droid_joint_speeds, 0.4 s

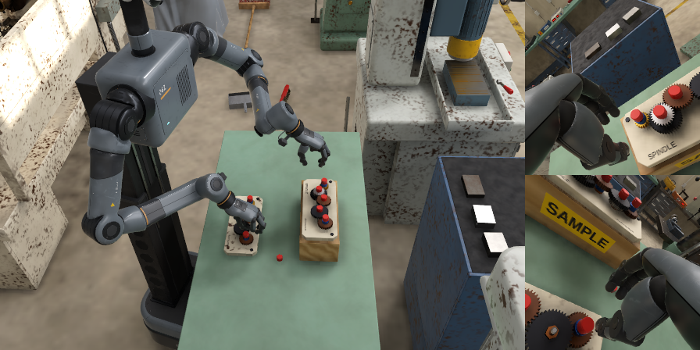R joints -4 40 -63 115 -25 -63 73, 364 -84 103, 4 -2 -100, 99 10 4, 38, tips 17 20 123, 26 74 124, 6 73 124, -13 41 63. L joints 21 48 -54 119 8 -83 83, 511 160 224, 0 0 -100, -95 -30 0, 36, tips 17 -20 123, 26 -73 125, 6 -73 124, -13 -41 66. Torso joints 903. Base. Camera 815 -1018 1358, -28 66 -70, 94 34 -5

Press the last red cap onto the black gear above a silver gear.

[0.42, -0.05, 0.20, -0.36, 0.60, 0.18, -0.22, 0.62, 0.000, 0.000, 0.000, 0.000, 0.000, 0.000, 0.000, 0.000, 0.000, 0.001, 0.000, 0.003, -0.01, 0.01, 0.00, 0.01, -0.01, 0.00, 0.00, 0.62, 0.000, 0.000, 0.000, 0.000, 0.000, 0.000, 0.000, 0.000, 0.000, 0.000, 0.000, 0.000, 0.000, 0.000, 0.000, 0.000]
